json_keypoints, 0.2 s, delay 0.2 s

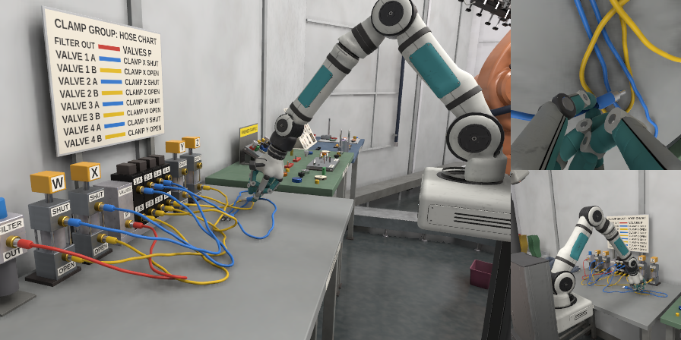R 654 -28 42, 42 3 -91, 35 -93 13, 16, tips 0 -14 149, -20 6 93, 17 23 147, -5 2 148, 12 4 124. Base. Camera 160 1069 393, 40 -89 -22, -91 -41 1
{"arm": {"points": [604.1, -32.2, 151.1, 648.2, -11.7, 39.9, 660.6, -45.2, 44.5], "thumb": [0.0, -13.6, 149.2], "index": [-20.0, 6.3, 93.2], "middle": [16.7, 23.1, 146.9], "ring": [-5.4, 2.4, 147.7], "little": [12.5, 3.9, 123.7]}, "base": [0.0, 0.0, 0.000]}

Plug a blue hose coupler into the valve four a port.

{"arm": {"points": [593.6, -23.0, 149.7, 636.4, -3.0, 38.9, 646.5, -21.2, 41.4], "thumb": [0.0, -6.1, 145.7], "index": [-20.0, 6.2, 93.4], "middle": [16.6, 23.0, 146.9], "ring": [-2.4, -2.6, 144.8], "little": [13.0, 4.6, 122.2]}}
